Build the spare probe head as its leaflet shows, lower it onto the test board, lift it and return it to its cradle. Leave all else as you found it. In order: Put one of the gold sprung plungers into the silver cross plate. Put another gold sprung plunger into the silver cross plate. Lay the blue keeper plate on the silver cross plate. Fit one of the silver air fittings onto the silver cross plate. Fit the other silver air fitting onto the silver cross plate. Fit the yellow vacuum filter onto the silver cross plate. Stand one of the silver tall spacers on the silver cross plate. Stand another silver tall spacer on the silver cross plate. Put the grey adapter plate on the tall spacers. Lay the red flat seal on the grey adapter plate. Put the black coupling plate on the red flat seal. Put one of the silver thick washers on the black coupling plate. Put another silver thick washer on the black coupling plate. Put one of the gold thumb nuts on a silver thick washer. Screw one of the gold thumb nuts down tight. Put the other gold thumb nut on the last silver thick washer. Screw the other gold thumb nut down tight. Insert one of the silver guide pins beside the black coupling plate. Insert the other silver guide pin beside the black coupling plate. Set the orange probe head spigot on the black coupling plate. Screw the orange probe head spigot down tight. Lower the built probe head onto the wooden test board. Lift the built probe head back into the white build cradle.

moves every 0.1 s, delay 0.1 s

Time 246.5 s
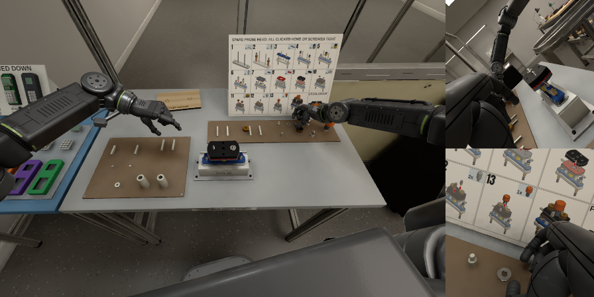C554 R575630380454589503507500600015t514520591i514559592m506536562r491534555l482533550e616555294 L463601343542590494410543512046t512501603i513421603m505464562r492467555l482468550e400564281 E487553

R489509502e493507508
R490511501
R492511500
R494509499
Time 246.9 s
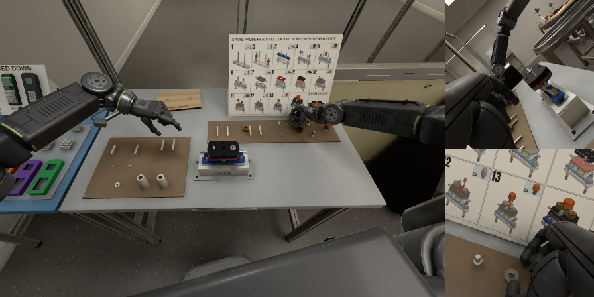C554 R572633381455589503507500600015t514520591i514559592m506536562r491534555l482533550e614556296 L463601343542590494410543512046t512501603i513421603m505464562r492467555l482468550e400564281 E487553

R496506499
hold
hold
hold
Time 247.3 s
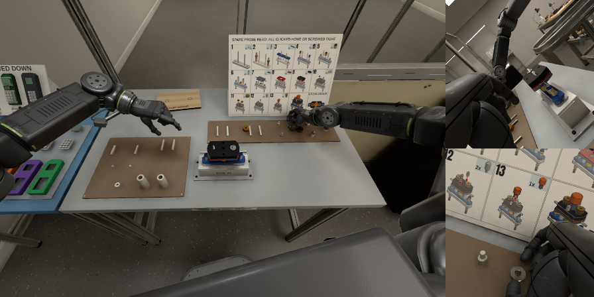C554 R571635382454589503507500600015t514520590i514559591m506536562r491534555l482533550e613557298 L463601343542590494410543512046t512501603i513421603m505464562r492467555l482468550e400564281 E487553

Rt500503500i500497500
Rt501505500i501495500
hold
Ri500495500
Ri500496500
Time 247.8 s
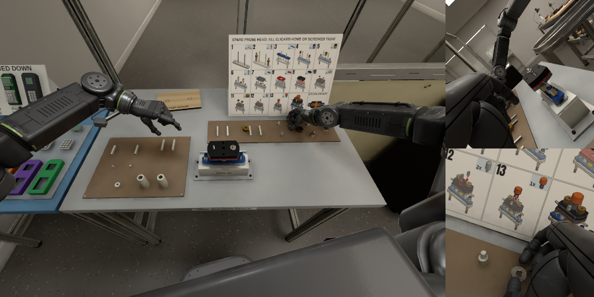C554 R571635382454589503507500600010t515523590i515555591m506536562r491534555l482533550e613557298 L463601343542590494410543512046t512501603i513421603m505464562r492467555l482468550e400564281 E487553

Ri500496501
Rt499502500i500496500
Rt499499500i500499500
Rt500502499i501498499m500500499r500500499l500500499
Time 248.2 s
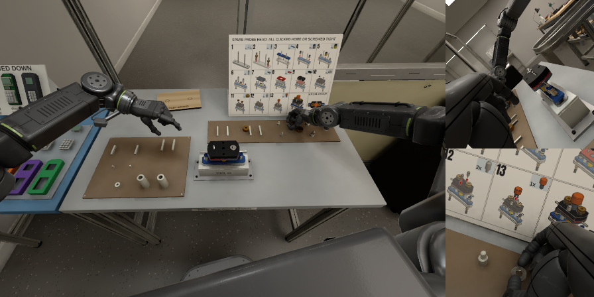C554 R571635382454589503507500600007t515525590i515551592m506536562r491534555l482533550e613557298 L463601343542590494410543512046t512501603i513421603m505464562r492467555l482468550e400564281 E487553

Rt500503498i501497498m500500497r500500497l500500498
Rt500504499i501496499l501500498
Rm500500497l501500498
Ri500495498m500500497r500500498l501500498
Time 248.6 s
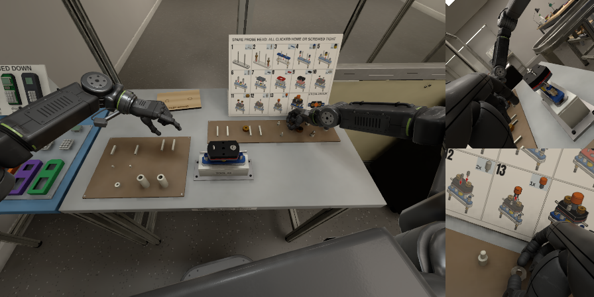C554 R571635382454589503507500600006t515525590i516551591m506536560r491534553l482533548e613557298 L463601343542590494410543512046t512501603i513421603m505464562r492467555l482468550e400564281 E487553

hold
Rm500500497r500500498l500500498
hold
Rr500501498l500500498
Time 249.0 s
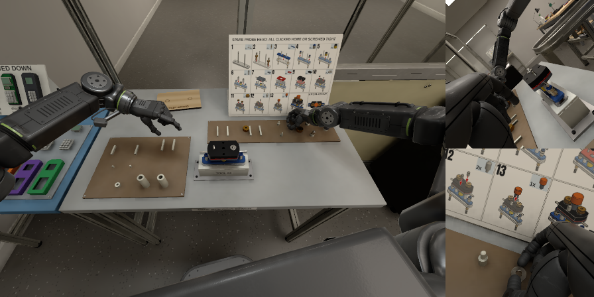C554 R571635382454589503507500600006t515525590i515551592m506536556r492533551l482533546e613557298 L463601343542590494410543512046t512501603i513421603m505464562r492467555l482468550e400564281 E487553

Rt500503499i501497499l501499500
Rl501499500
hold
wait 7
R499493498
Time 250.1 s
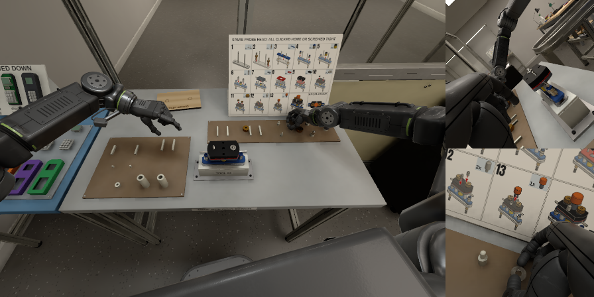C554 R571635382454589503507500600006t516525590i516551592m506536555r492534550l482532545e613557298 L463601343542590494410543512046t512501603i513421603m505464562r492467555l482468550e400564281 E487553

R499484498
R497474496500498500500
R493467494500496500500
R486462488500494500500
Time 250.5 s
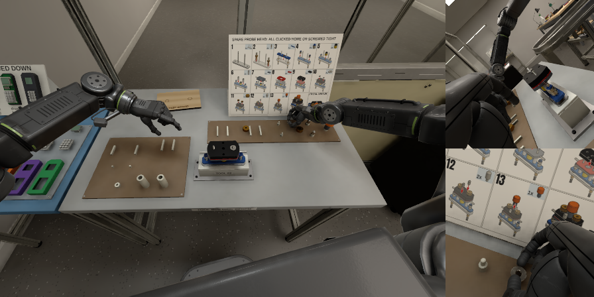C554 R571630381455589503506500600006t515525591i516551592m506536555r492534550l482532545e614556296 L463601342542590494410543512046t512501603i513421603m505464562r492467555l482468550e400564281 E487553

R477459483500491500500
R467460476500490500500
R459462471500489501500
R452466467500489501500
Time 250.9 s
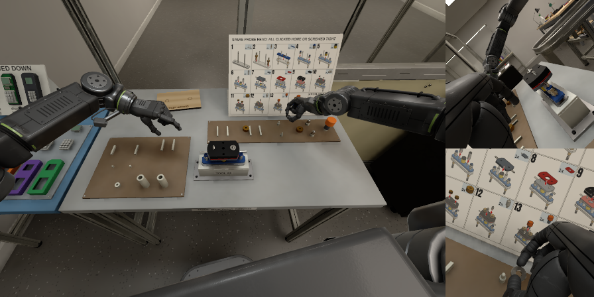C554 R563618376455589499497500600006t515525591i516551592m506536555r492534550l482532545e618553292 L463601343542590494410543512046t512501603i513421603m505464562r492467555l482468550e400564281 E487553

R449470464500489501500
R447473462500488501500
R446476461499488501500
R446478461499488501500
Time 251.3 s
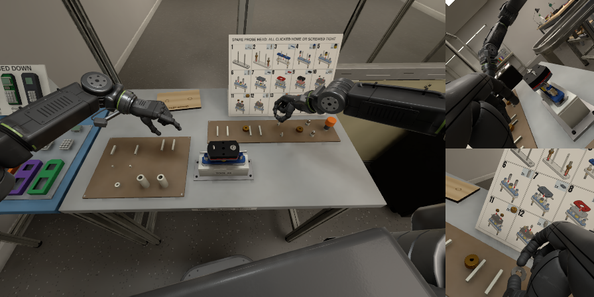C554 R548609365455589494485500599006t515525591i516551592m506536555r492534550l482532545e619551290 L463601343542590494410543512046t512501603i513421603m505464562r492467555l482468550e400564281 E487553

R445481461499489501500
R444483460500489501500e488491516
R444485460500489501500e485491520
R444486460500488500500
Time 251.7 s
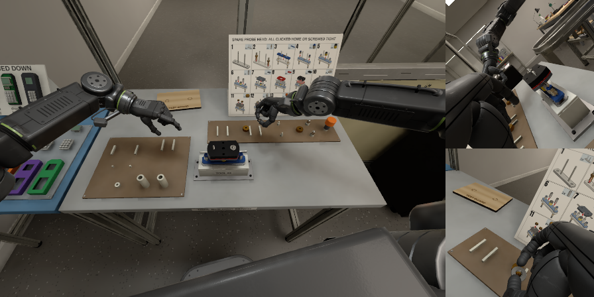C554 R530602353455589488473500596006t515525591i516551592m506536555r492534550l482532545e617549292 L463601343542590494410543512046t512501603i513421603m505464562r492467555l482468550e400564281 E487553

R445488460499488500500
R446490461499488501500
R448491462500489501500
R452493465500489501500
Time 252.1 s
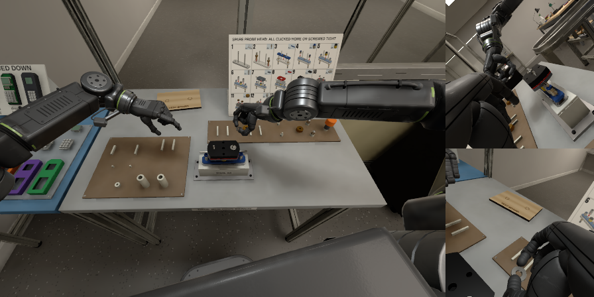C554 R513599340457588482461500592006t515525591i516551592m506536555r492534550l482532545e612547300 L463601343542590494410543512046t512501603i513421603m505464562r492467555l482468550e400564281 E487553

R458495468500489501500
R465498474499491501500e476496521
R472501479499493501500
R482505486
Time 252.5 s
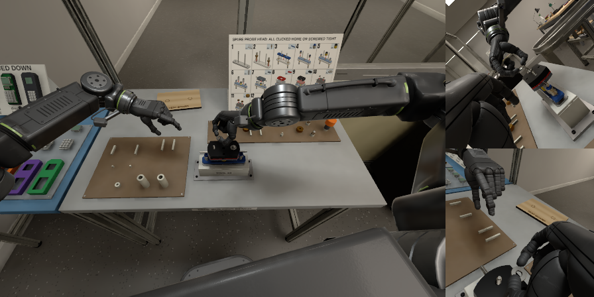C554 R500597330459588477451500587006t515525591i516551592m506536555r492534550l482532545e604546307 L463601343542590494410543512046t512501603i513421603m505464562r492467555l482468550e400564281 E487553

R491508492500497500500
R497507496
hold
hold
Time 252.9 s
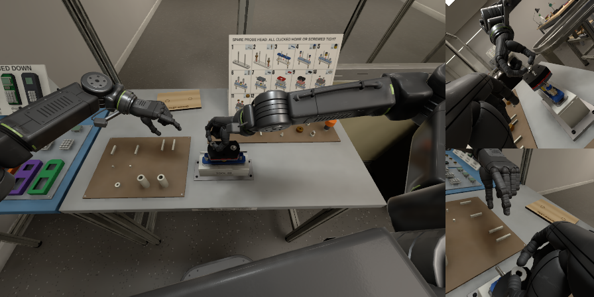C554 R496600328460588475448500586006t515525591i516551592m506536555r492534550l482532545e600547310 L463601343543590494410543512046t512501603i513421603m505464562r492467555l482468550e400564281 E487553

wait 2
R501502500501500498500
R501504500501500496500
R501505499
R501505499
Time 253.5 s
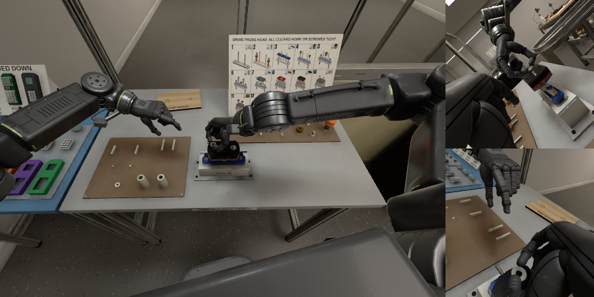C554 R496601328461589476448501585006t515525591i516551592m506536555r492534550l482532545e599547311 L463601343543590494410543512046t512501603i513421603m505464562r492467555l482468550e400564281 E487553

R500504499
R500504499
R500504499
R500504498
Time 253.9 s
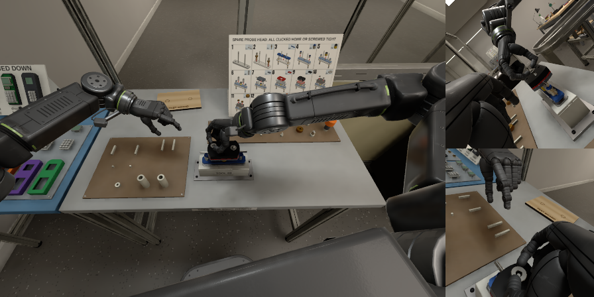C554 R496602328463590476448501585006t515525591i516551592m506536555r492534550l482532545e599547311 L463601343543590494410543512046t512501603i513421603m505464562r492467555l482468550e400564281 E487553

hold
R500501499
hold
hold
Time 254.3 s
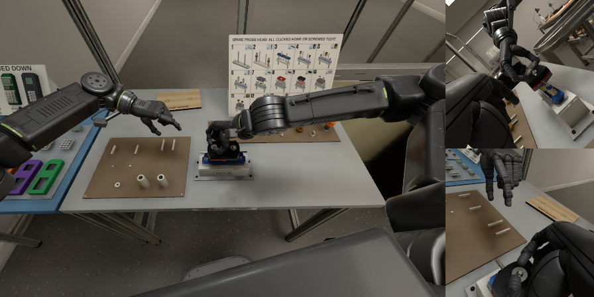C554 R496603328463590476448501585006t515525590i516550592m506536555r492534550l482532545e599548311 L463601343543590494410543512046t512501603i513421603m505464562r492467555l482468550e400564281 E487553

R500501499
R500503499
R500504499
R500504499
hold
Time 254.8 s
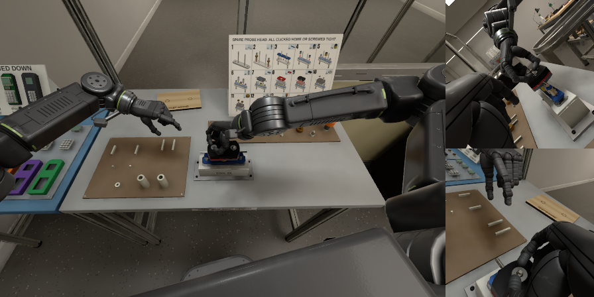C554 R496604328463590476448501585006t515525590i516550592m506536555r492534550l482532545e599548312 L463601343543590494410543512046t512501603i513421603m505464562r492467555l482468550e400564281 E487553

hold
hold
Rt500502499i500498499
Rt500501500i500499500
Rt500499500i500501500
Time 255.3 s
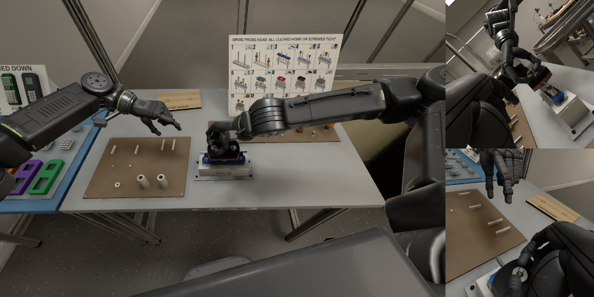C554 R496605328463590476448501585006t515525590i516550592m506536555r492534550l482532545e599549312 L463601343543590494410543512046t512501603i513421603m505464562r492467555l482468550e400564281 E487553

Rt500498500i500502500
Rt500497500i500503500
Rt500496501i500504500
R500500498t499495500i499508500m500500502r500500501l500500501
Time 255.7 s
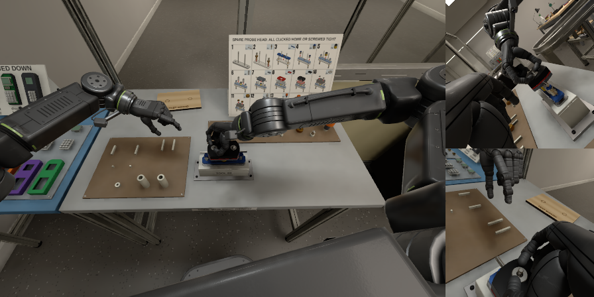C554 R496605328463590476448501585008t515523590i516552591m506536555r492534550l482532545e599549312 L463601343543590494410543512046t512501603i513421603m505464562r492467555l482468550e400564281 E487553

Rt499495501i499508500m500500504r500499502l500500503
Rt498496500i498505500m500500505r500498503
Rm500500505
Rr500500502l500500501
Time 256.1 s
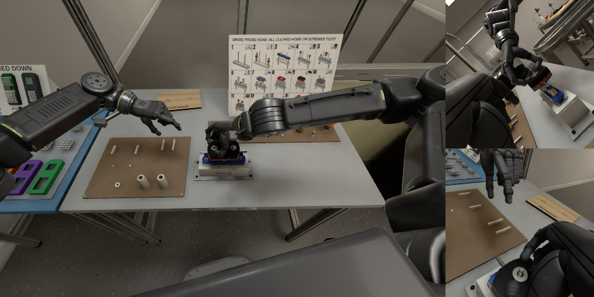C554 R496605328463590476448501585017t515518591i515559591m506536559r492533552l482532548e599549312 L463601343543590494411543512046t512501603i513421603m505464562r492467555l482468550e400564281 E487553

Rt500501500i500499500r500501503l500501502
Rt500506499i501495499m500500499r500502501l500501501
Rt500510497i501492497m500500497r500501499l501501498
Rt501511497i502491497
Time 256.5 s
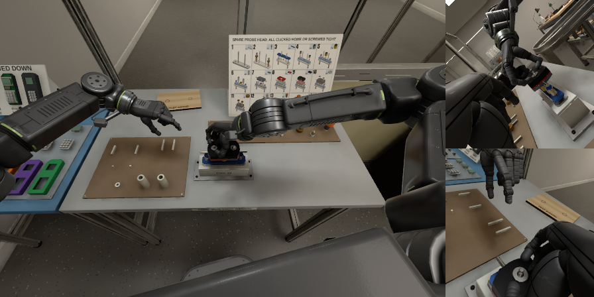C554 R496605328463590476448501585016t514519590i514558591m506536562r492533554l482533550e599549312 L463601343543590494411543512046t512501603i513421603m505464562r492467555l482468550e400564281 E487553

Rt500498501i499504502m499500502r500500502l500500501
Rt500495502r500500502l500500501
hold
Rt500496504i499506505m500500504
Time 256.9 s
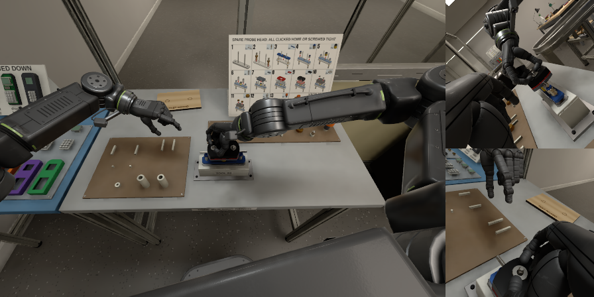C554 R496605328463590476448501585011t514523590i515556591m505536561r492534555l482533549e599549312 L463601343543590494410543512046t512501603i513421603m505464562r492467555l482468550e400564281 E487553

Rt500490510i499513511m500502516
Rt499480514i501523514m499519535
R500503499t499474511i504530510m500540539l500500501
Rt497474505i503527506m501551526r500500501
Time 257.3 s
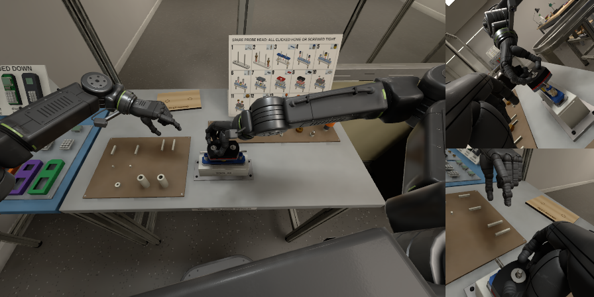C553 R496603329462590477448500585026t517514602i515562602m504543588r492534555l482533549e599548312 L462601343542590494410543512046t512501603i513421603m505464562r492467555l482468550e400565282 E487553

Ri504513500m501538511
Rt498491498i503505499m501541508
Rt499496499m501542504
Ri501502499m500542501
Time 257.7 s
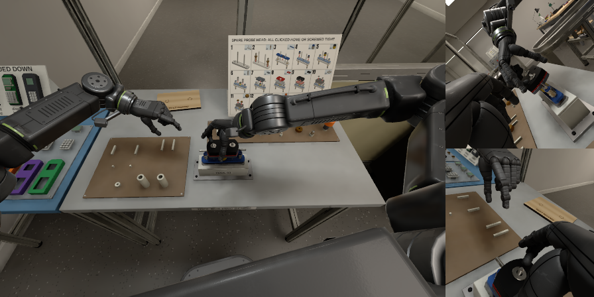C553 R497603329462590478448500586072t513491604i519587605m505564599r492534556l482533550e599548312 L462601343542590494410543512046t512501603i513421603m505464562r492467555l482468550e400565282 E487553

R495508498498500499500t499511501i500493501m500506507
R495504499t500517501i500488501m499500504
R498489498t500516501i500486500m500496501
R501479497t500498500i500488500
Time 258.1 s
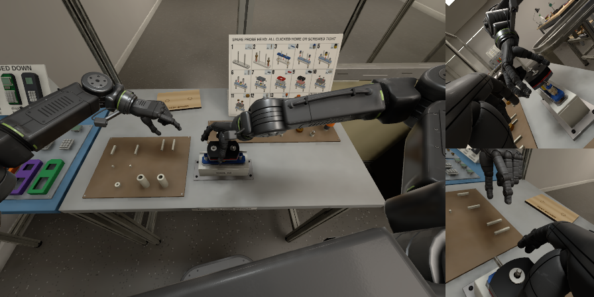C554 R496605328463590477449501586071t513498604i520582605m505581606r492534556l482533550e599549311 L463602343543590494411543512046t512501603i513421603m505464562r492467555l482468550e401564281 E487553

R506475502501501499500i500488500
R512476514502503498500t500501500i500499500m500498500e506482494
R520483528503506495500t501518499i500497500m500490500r500500499l500500499
R528492540504509492500t500502500i500498500m500498500r499500500l500499500
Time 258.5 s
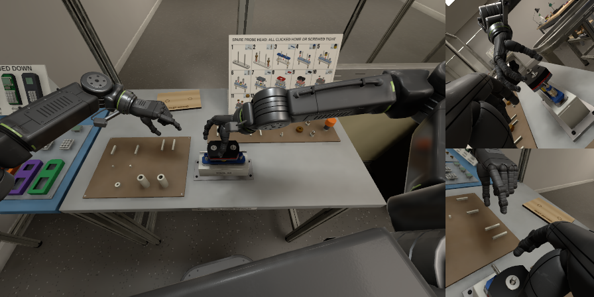C554 R498598330464590478449501586068t513498604i520568605m506588605r492534556l482533550e600545311 L463601343542590494410543512046t512501603i513421603m505464562r492467555l482468550e400564281 E487553

R534503547505511489500t500502500i500495500m500496500r499500500
R538511552506512488500t499502500i500495500m500493500r500500501
R539518553506513488500t500508500i500496500m500488500
R539525554506513487500t500510500i500497500m500488500r501500500e497503503
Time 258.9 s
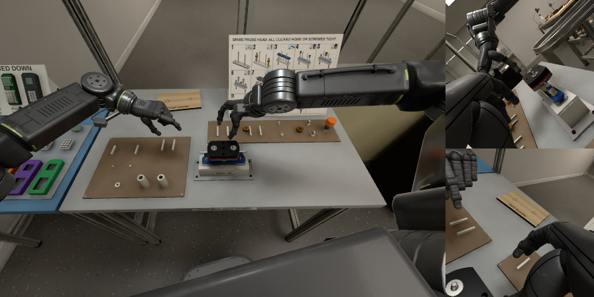C554 R508598344471594485459501591055t513506605i520566605m506581605r491534556l482532550e602543308 L463601343543590494410543512046t512501603i513421603m505464562r492467555l482468550e400564281 E487553

R537530551506514487500t500504500m500488500
R535534549506514486500t500503500m500493500
R530537542505514486500t500502500m500495500
R524539534504513486500t500507499i500496499m500497499
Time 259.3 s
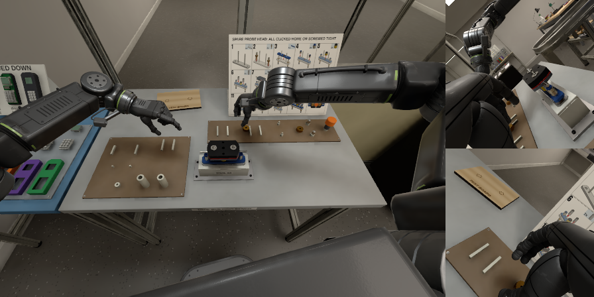C554 R520606361482598494473501596038t513514605i520563605m506566605r492534556l482532550e601544309 L463601342542590494410543512046t512501603i513421603m505464562r492467555l482468550e400564281 E487553

R517538524504512487500t502521495i499489498m499490497r500500498l501501498
R510534515503510489500t500503500i500499500m500498500r499500500l500501500
R505528507503507492500t500495501i500504501l500500501e483509511
R502520502i501507501r500500501
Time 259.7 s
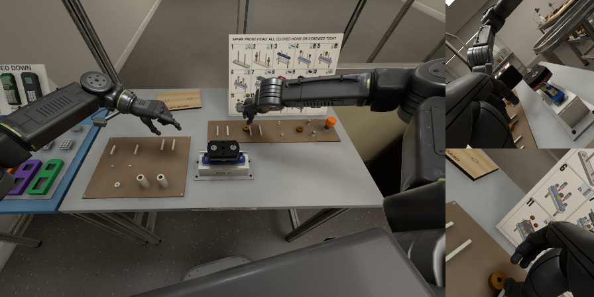C554 R527618371496600499486500599017t514528602i519556604m505559604r492534555l482533549e595548314 L463601342542590494410543512046t512501603i513421603m505464562r492467555l482468550e400564281 E487553

R501512500501502498500
hold
hold
hold
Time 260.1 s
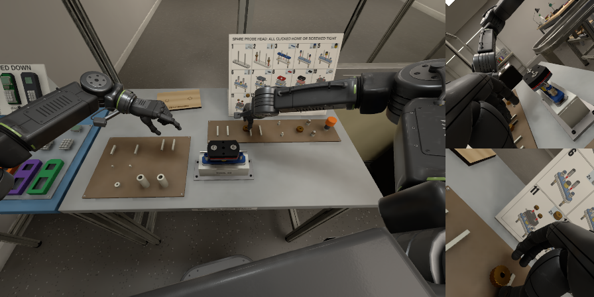C554 R528624372500600500490500599033t513517605i520563605m506562605r492534556l482532550e592549315 L463601342543590494410543512046t512501603i513421603m505464562r492467555l482468550e400564281 E487553

hold
R498504501
R496509502
R496514502
R497515501
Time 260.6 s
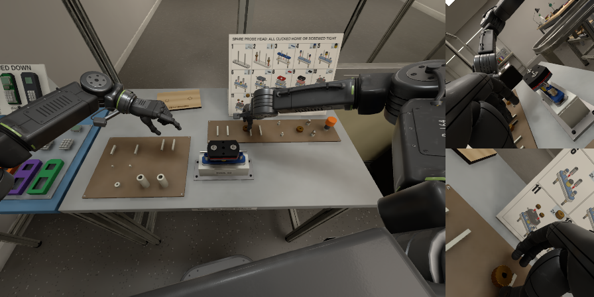C554 R528625373500600500490500599033t513517605i520563605m506562605r492534556l482532550e591550316 L463601342542590494410543512046t512501603i513421603m505464562r492467555l482468550e400564281 E487553

R499514499
R500511499
R500507499
hold
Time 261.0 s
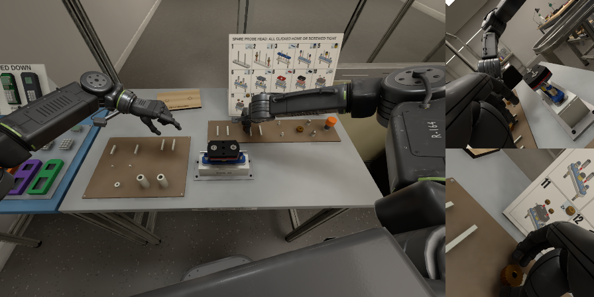C554 R527630373500600500490500599033t513517605i520563605m506562605r492534556l482532550e590553317 L463601342543590494410543512046t512501603i513421603m505464562r492467555l482468550e400564281 E487553

hold
hold
Rt500504500i500498500m500497500
Rt500506500i500495500m500495500
Rt500506500
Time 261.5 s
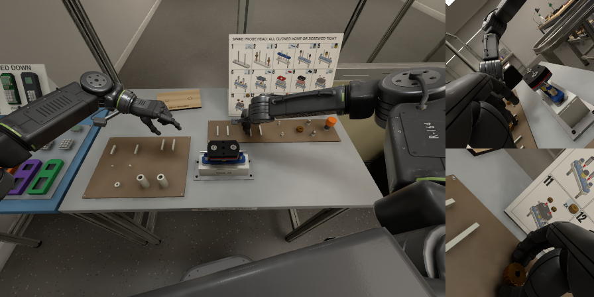C554 R527631373500600500490500599033t513517605i520562605m506562605r492534556l482532550e590553317 L463601342543590494410543512046t512501603i513421603m505464562r492467555l482468550e400564281 E487553

Rt500505500i500495500m500495500
Rt500505500i500495500m500495500
Rt499500500i500495500m499500500
Ri500495500m500501500
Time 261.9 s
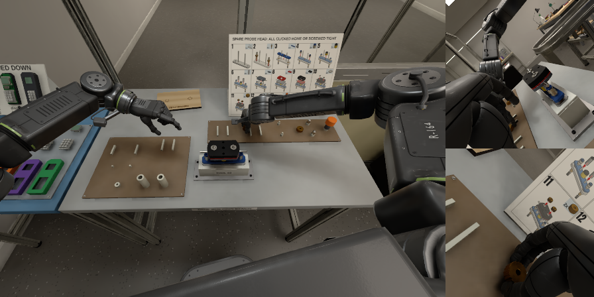C554 R527631373500600500490500599022t513522605i520557605m506557606r492534556l482532550e590553317 L463601342543590494410543512046t512501603i513421603m505464562r492467555l482468550e400564281 E487553

Rt500509497i499497499m500496498r500500499l500500499
Rt502518495i499495498m500492497r500500497l501500498
Rt502515496i499497498m500493498
Rt502515496i499494498m500493498l501501498
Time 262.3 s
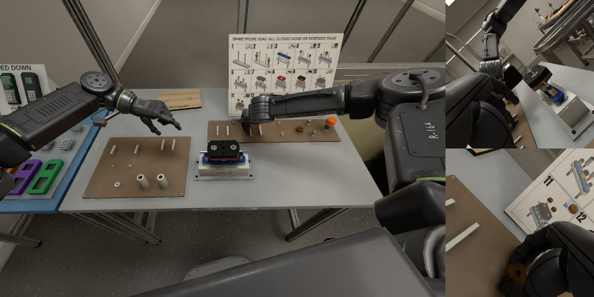C554 R527631373500600500490500599020t512523604i520555605m505557605r492534555l482532549e590553317 L463601342543590494411543512046t512501603i513421603m505464562r492467555l482468550e400564281 E487553

Ri499493498m500492498r500500498l501500498
Rr500500498
Rr500500498l500500498
Rm499492497r500500498l500500498
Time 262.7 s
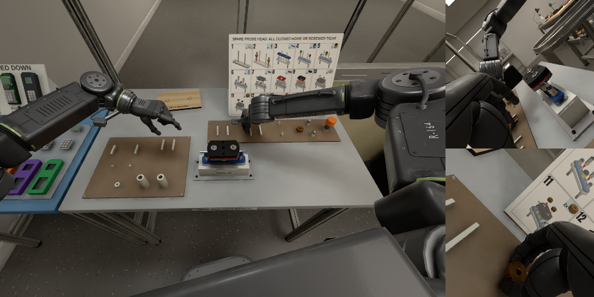C554 R527631373500600500490500599019t513524604i520555605m506556605r492534552l483533547e590553317 L463601342543590494410543512046t512501603i513421603m505464562r492467555l482468550e400564281 E487553

hold
Rr500500498l500500498
Rl501499500
hold
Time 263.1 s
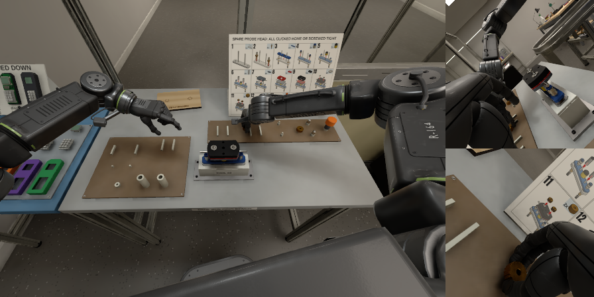C554 R527631373500600500490500599019t513524604i520555605m505556605r492534550l483533545e590553317 L463601342543590494410543512046t512501603i513421603m505464562r492467555l482468550e400564281 E487553

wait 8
R500494499
R500490498500499500500
R500487499500496500500
R501488498500491500500
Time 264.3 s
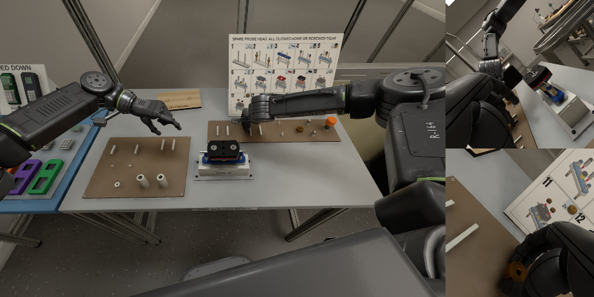C554 R527630373500600500490500599019t513524604i520555605m505556605r492533549l483532545e590553317 L463601342543590494410543512046t512501603i513421603m505464562r492467555l482468550e400564281 E487553

R500488498500485500500
R500488497500480500500e508489495
R499487497500476500500e508487495
R499486496500475500500e509486494
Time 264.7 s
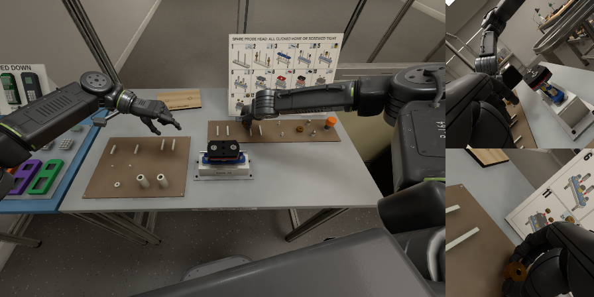C554 R527626373500600500476500597019t513524604i520555605m505556605r492533549l483532545e593551315 L463601342543590494411543512046t512501603i513421603m505464562r492467555l482468550e400564281 E487553

R499485495500474501500e507486495
R498485494500474501500
R498485492500475500500
R497484491500475500500e507496495
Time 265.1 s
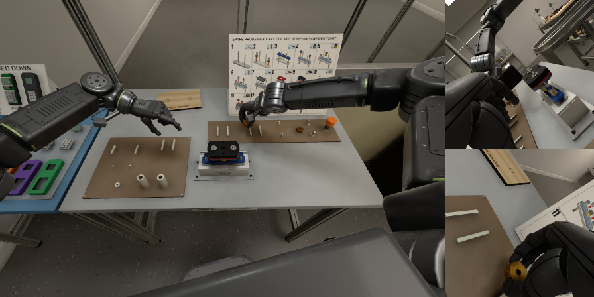C554 R526622371500600500450500586019t513524604i520555605m505556605r492533549l483532545e596546313 L463601342543590494411543512046t512501603i513421603m505464562r492467555l482468550e400564281 E487553

R497483490500475500500
R496483488500474500500
R496483487500474500500
R495483485500474500500
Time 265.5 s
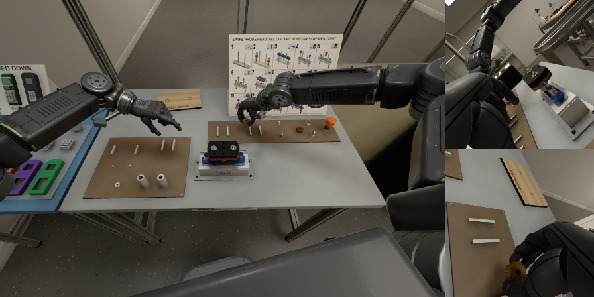C554 R525617369500600500428500569019t513524604i520555605m505556605r492533549l483532545e598545311 L463601342543590494411543512046t512501603i513421603m505464562r492467555l482468550e400564281 E487553

R495483484500474500500
R494484482500474500500
R494484481500474500500
R494485480500474500500
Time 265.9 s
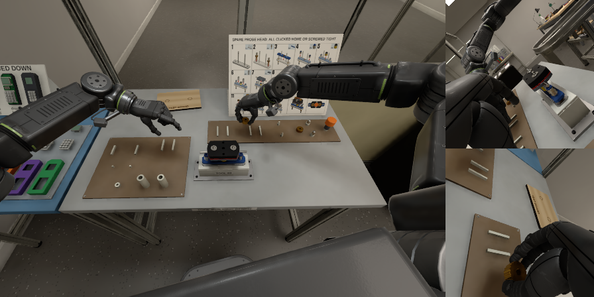C554 R524612364500600501411500546019t513524604i520555605m505556605r492533549l483532545e600545310 L463601342543590494411543512046t512501603i513421603m505464562r492467555l482468550e400564281 E487553

R493485480500474500500
R493486480499474500500
R493486480499474500500e496501503
R493486479499474500500e493499505
